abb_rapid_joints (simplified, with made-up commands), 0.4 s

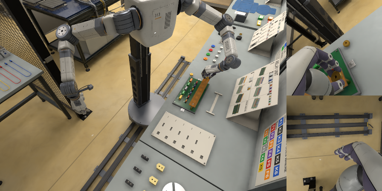R joints 107 134 -129 102 71 -75 -4, 62 -582 102, -66 24 -71, 67 -24 -71, 96, tips 15 -12 123, 21 106 124, 4 106 125, -13 107 122, -28 104 102. L joints 51 49 -76 90 97 -93 -121, 397 254 84, 0 0 -100, 93 36 0, 14, tips 20 -32 124, 25 -62 125, 4 -61 125, -10 -42 56, -22 -42 51. Torso joints 819. Base. Camera 786 -628 910, -51 37 -78, 60 80 -2
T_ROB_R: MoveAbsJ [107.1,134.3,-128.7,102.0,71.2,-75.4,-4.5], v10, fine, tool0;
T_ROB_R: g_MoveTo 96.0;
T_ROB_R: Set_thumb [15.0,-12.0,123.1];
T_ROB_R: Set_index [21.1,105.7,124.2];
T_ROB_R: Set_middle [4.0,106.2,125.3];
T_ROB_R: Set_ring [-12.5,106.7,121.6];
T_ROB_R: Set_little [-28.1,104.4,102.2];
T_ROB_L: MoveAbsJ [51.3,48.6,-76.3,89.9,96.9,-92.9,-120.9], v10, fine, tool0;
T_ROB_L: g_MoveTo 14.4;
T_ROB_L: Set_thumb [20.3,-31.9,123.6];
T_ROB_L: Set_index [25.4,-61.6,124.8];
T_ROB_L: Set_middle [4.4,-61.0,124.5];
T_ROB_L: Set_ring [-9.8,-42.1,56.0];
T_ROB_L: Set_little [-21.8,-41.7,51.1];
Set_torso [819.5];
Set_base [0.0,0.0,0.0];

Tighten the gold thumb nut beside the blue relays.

T_ROB_R: Set_thumb [14.9,-11.9,123.1];
T_ROB_L: MoveAbsJ [51.2,48.6,-76.3,90.1,96.9,-92.9,-120.8], v10, fine, tool0;
T_ROB_L: g_MoveTo 27.1;
T_ROB_L: Set_thumb [20.4,-23.4,124.2];
T_ROB_L: Set_index [25.5,-69.7,125.0];
T_ROB_L: Set_middle [4.4,-69.1,124.9];
T_ROB_L: Set_ring [-9.9,-41.7,56.9];
T_ROB_L: Set_little [-21.4,-41.7,51.2];
Set_base [0.0,-0.1,0.0];
